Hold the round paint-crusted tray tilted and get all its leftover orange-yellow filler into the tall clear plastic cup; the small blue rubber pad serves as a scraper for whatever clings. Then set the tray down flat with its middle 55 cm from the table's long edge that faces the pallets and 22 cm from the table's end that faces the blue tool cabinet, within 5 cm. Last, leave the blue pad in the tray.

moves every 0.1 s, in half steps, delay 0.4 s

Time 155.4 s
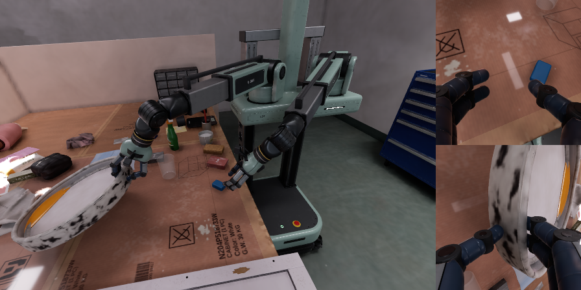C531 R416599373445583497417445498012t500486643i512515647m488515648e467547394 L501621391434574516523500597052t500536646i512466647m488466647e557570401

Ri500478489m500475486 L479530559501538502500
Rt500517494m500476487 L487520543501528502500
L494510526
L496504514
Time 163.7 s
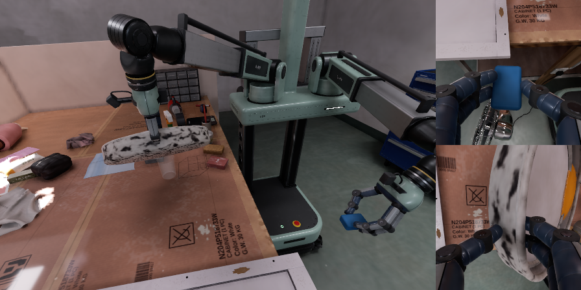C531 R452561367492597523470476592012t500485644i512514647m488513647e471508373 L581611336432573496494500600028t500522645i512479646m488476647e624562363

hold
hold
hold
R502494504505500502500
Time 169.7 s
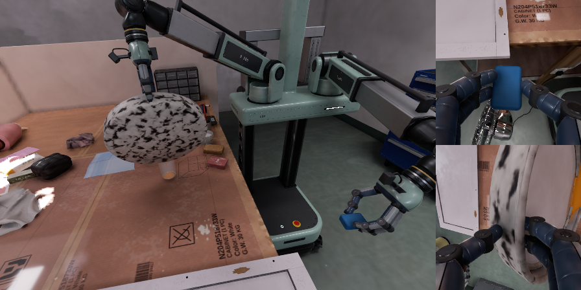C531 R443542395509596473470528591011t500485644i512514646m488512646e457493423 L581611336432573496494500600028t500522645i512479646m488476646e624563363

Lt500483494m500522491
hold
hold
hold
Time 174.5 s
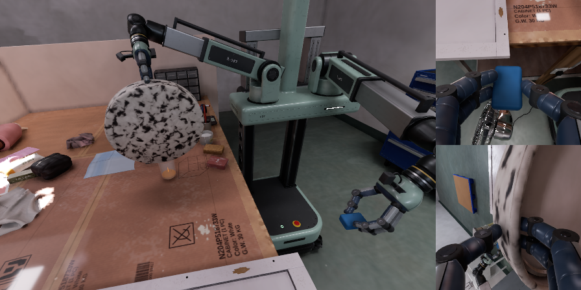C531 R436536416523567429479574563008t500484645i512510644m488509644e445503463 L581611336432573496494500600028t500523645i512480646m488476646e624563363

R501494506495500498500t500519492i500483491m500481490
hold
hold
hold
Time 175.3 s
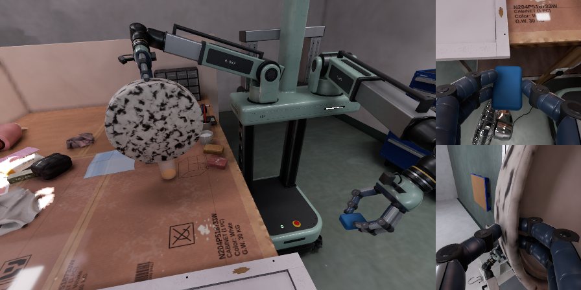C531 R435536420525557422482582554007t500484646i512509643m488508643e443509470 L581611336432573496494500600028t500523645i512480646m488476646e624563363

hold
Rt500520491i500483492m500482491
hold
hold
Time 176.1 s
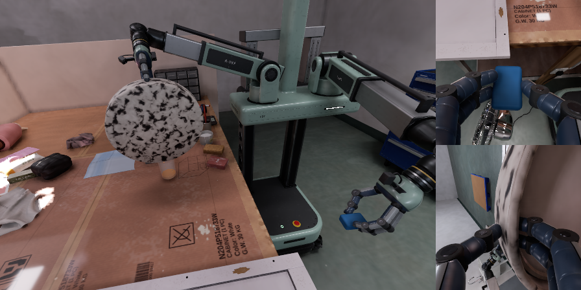C531 R435536420525557422482582554007t500485646i512510644m488509644e443509470 L581611336432573496494500600028t500523645i512480646m488476646e624563363

R502494504497500499500
R500494504492500498500
R499494507486500496500
R500496509481500494500
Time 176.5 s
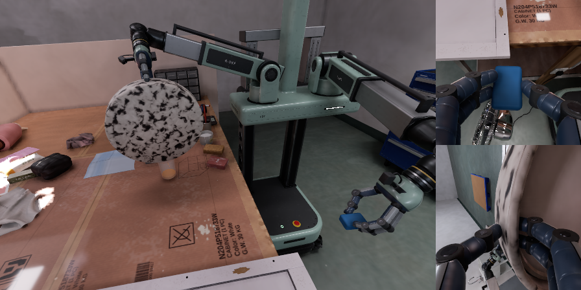C531 R435536420525557422482582554007t500485645i512510644m488509644e443509470 L581611336432573496494500600028t500523645i512480646m488476646e624563363

R499496512478500493500
R499498514476500493500t500520490i500484492m500483491
R497496515476500493500
R498496517476500493500
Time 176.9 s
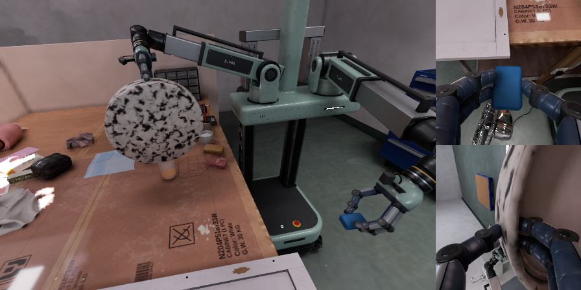C531 R434536420526553420483585551007t500485645i512510644m488509644e443510471 L581611336432573496494500600028t500523645i512480646m488476646e624563363

R498496517477500492500
R498496517478500493500
R499496514481500494500
R499496512484500495500
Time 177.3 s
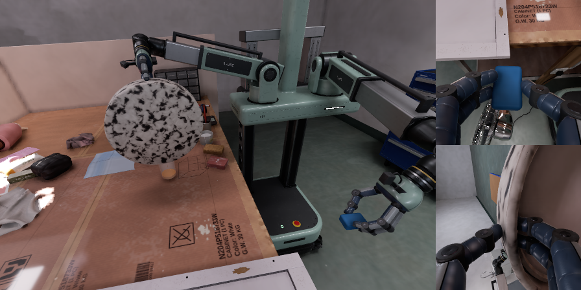C531 R434536422528542414487591540006t500486645i512509643m488509644e441516476 L581611336432573496494500600028t500523645i512480646m488476646e624563363

R500496509489500497500i500485494m500484493
R501496506492500498500
hold
hold
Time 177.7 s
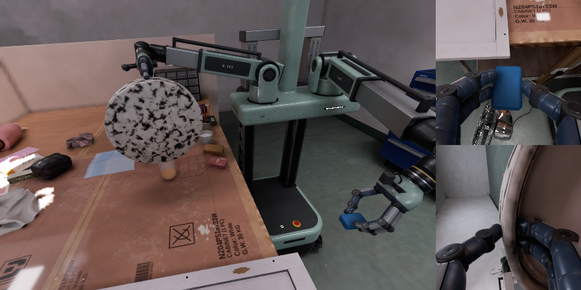C531 R433536424530530409490595529005t500486645i512509643m488508643e440521480 L581611336432573496494500600028t500523645i512480646m488476646e624563363

R503494501
hold
hold
hold
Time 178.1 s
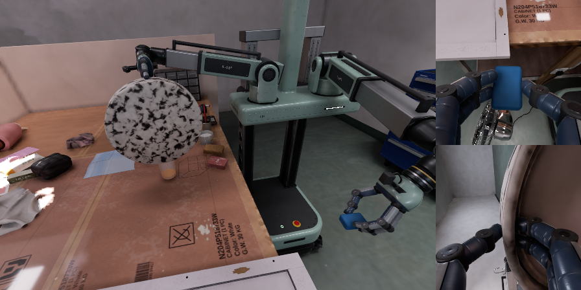C531 R433536425530526408492597525005t500486645i512509643m488508643e440524481 L581611336432573496494500600028t500523645i512480646m488476646e624563363

Rt500520489i500486493
hold
hold
R502494504497500499500 Lt500482494i500509498
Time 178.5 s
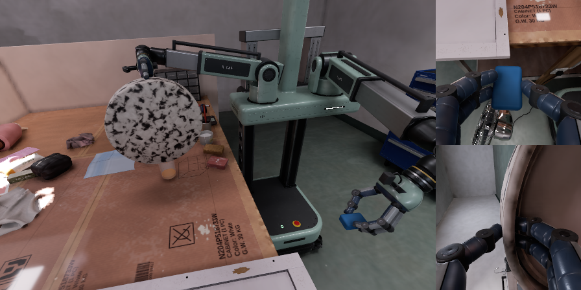C531 R433536425530526408492597525005t500486645i512509643m488508643e440524481 L581611336432573496494500600028t500523645i512480646m488476646e624563363

R502496508495500498500
R500496513489500497500
R500496516485500497500
R497496520481500494500
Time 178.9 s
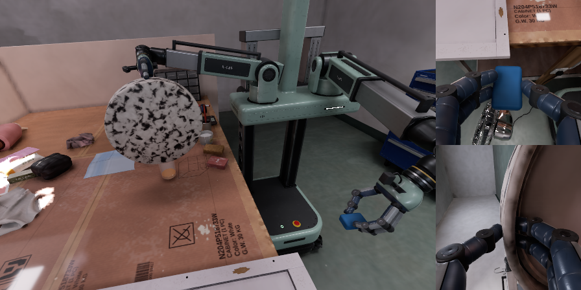C531 R433536425530526408492597525005t500487645i512509643m488508644e440524481 L581611336432573496494500600028t500523645i512480646m488476646e624563363

R496498522478500493500
R496498522477500492500
R497498520478500493500i500487494m500485493 Lt500480493i500510497m500522491
R498498517478500493500
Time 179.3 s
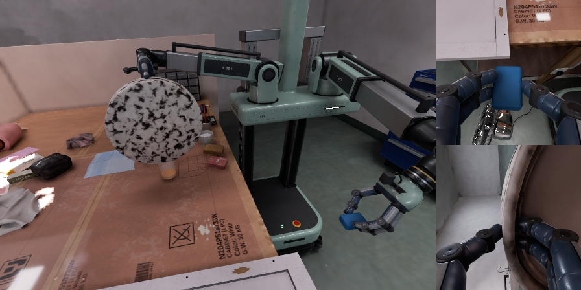C531 R433536426530522407493598521005t500487645i512509643m488508644e439526483 L581611336432573496494500600028t500523645i512480646m488476646e624563363

R499498514482500496500 Lt500479492i500511496m500523490
R499498512486500496500
R499496507 Li500512496m500524490
R502494504495500498500 Lt500478492
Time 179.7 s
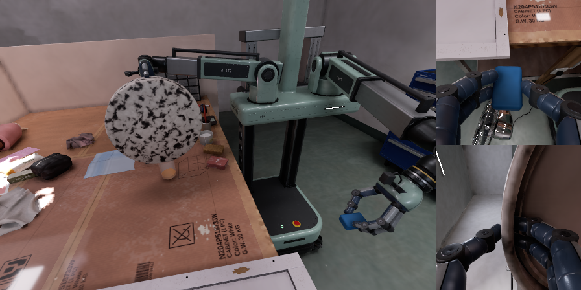C531 R432536430531509405497600508004t500487645i512509643m488508643e438532486 L581611336432573496494500600028t500523645i512480646m488476646e624563363

hold
Rt500521488i500488495m500486494
hold
hold
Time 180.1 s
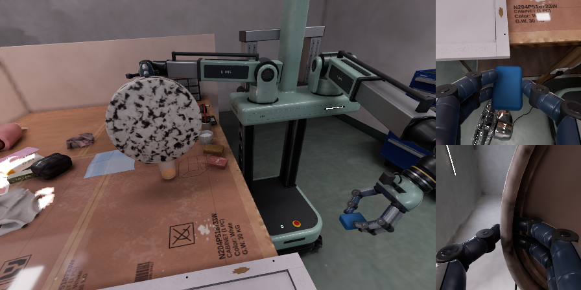C531 R431536431531501405500600501004t500487645i512509643m488508643e437536488 L581611336432573496494500600028t500523645i512480646m488477646e624563363

hold
hold
R503496501497500499500
R501496502495500498500
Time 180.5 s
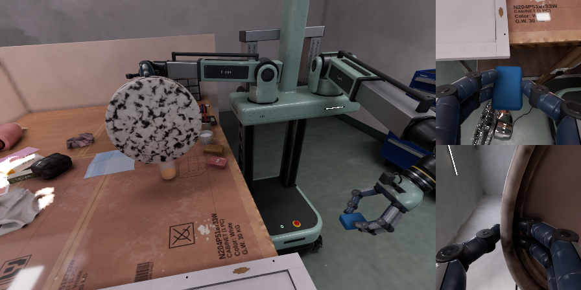C531 R431536431531501405500600501004t500487645i512509643m488508643e437537488 L581611336432573496494500600028t500523645i512480646m488477646e624563363

R500496504490500498500
R499496507486500496500
R498496510481500494500
R499498514478500493500i500488496m500486495
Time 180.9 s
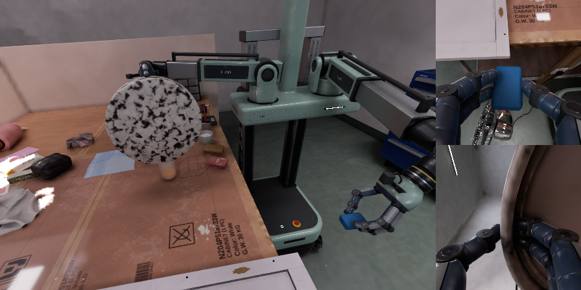C531 R431536431531500405500600500004t500487645i512509643m488508643e437537488 L581611336432573496494500600028t500523645i512480646m488477646e624563363

R498498517476500493500
R497498520476500493500
R497496520478500493500
R496496518481500494500
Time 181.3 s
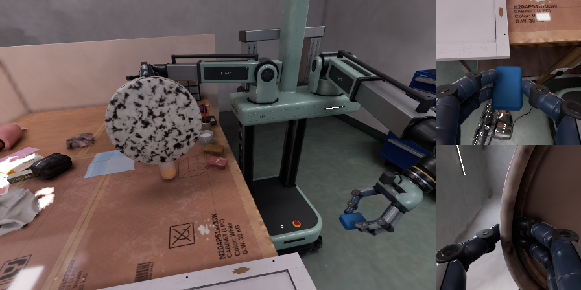C531 R430536433531493405502600493004t500487645i512509643m488508643e437540489 L581611336432573496494500600028t500523645i512480646m488477646e624563363

R499496514484500495500
R499496512
R501494506492500498500
R502494504
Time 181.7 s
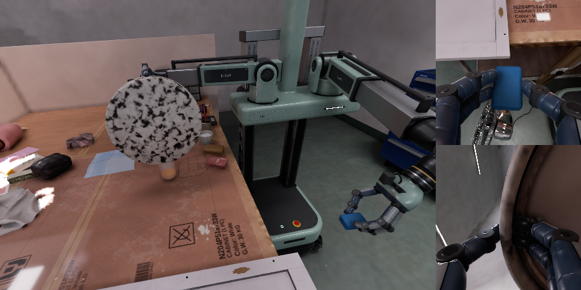C531 R429536435530481407506598482004t500488644i512509643m488509644e436546491 L581611336432573496494500600028t500523645i512480646m488477646e624563363

hold
hold
hold
hold
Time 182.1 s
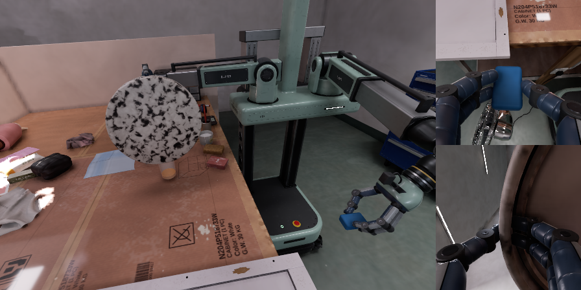C531 R429536437530475408508597477004t500488644i512509643m488509644e436550492 L581611336432573496494500600028t500523645i512480646m488477646e624563363

Rt500521487i500489496
hold
hold
hold
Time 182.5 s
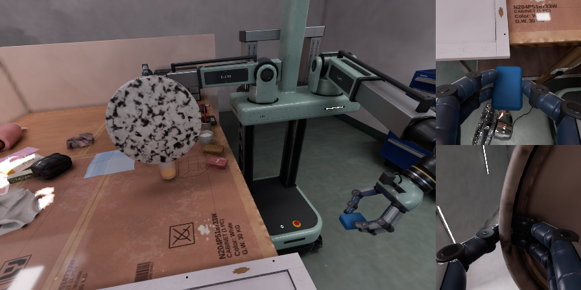C531 R429536437530475408508597476004t500488644i512509643m488509644e436550492 L581611336432573496494500600028t500523645i512480646m488477646e624563363

hold
hold
hold
hold
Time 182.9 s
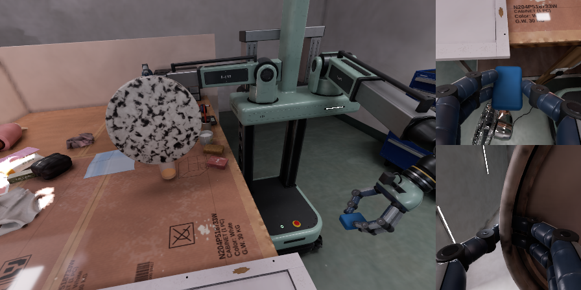C531 R429536437530475408508597476004t500488644i512510643m488509644e436550492 L581611336432573496494500600028t500523645i512480646m488477646e624563363

hold
hold
hold
hold
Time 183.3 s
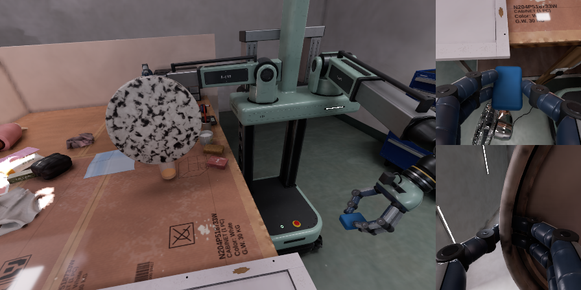C531 R429536437530475408508597476004t500488644i512510643m488509644e436550492 L581611336432573496494500600028t500523645i512480646m488477646e624563363

hold
hold
hold
hold
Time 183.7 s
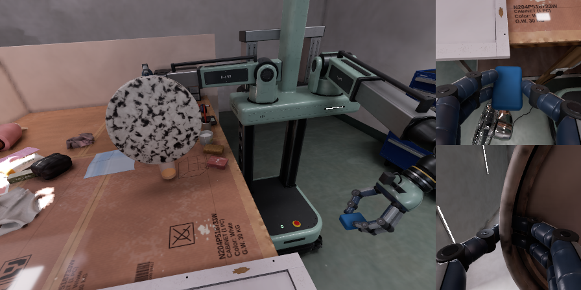C531 R429536437530475408508597476004t500488644i512509643m488509644e436550492 L581611336432573496494500600028t500523645i512480646m488477646e624563363

hold
hold
hold
Rt500522486i500490497
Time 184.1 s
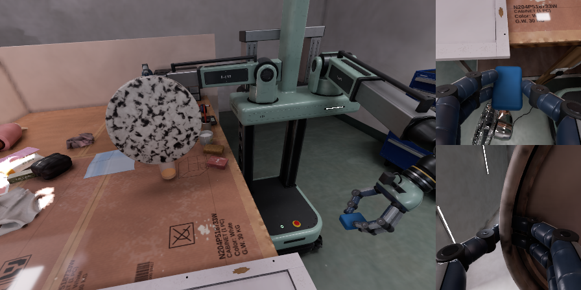C531 R429536437530475408508597476004t500488644i512509643m488509644e436550492 L581611336432573496494500600028t500523645i512480646m488477646e624563363

hold
hold
hold
hold
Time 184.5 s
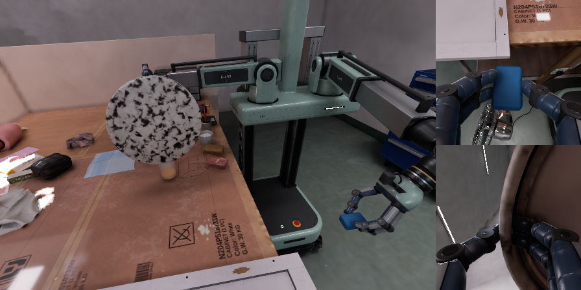C531 R429536437530475408508597476004t500488644i512510643m488509644e436550492 L581611336432573496494500600028t500523645i512480646m488477646e624563363

hold
hold
hold
hold
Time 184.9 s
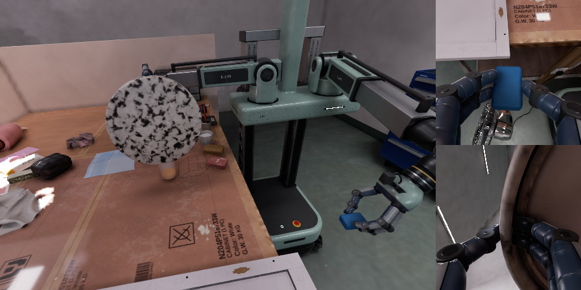C531 R429536437530475408508597476004t500488644i512510644m488509644e436550492 L581611336432573496494500600028t500523645i512480646m488477646e624563363

hold
hold
hold
hold
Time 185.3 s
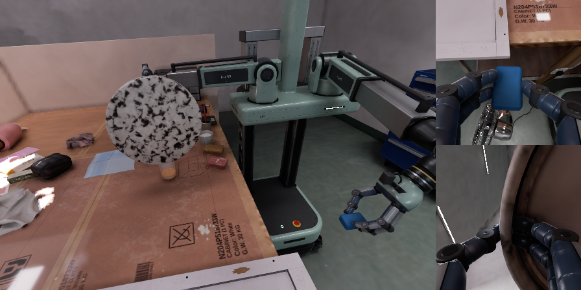C531 R429536437530475408508597476004t500488644i512510644m488509644e436550492 L581611336432573496494500600028t500523645i512480646m488477646e624563363

hold
hold
hold
hold
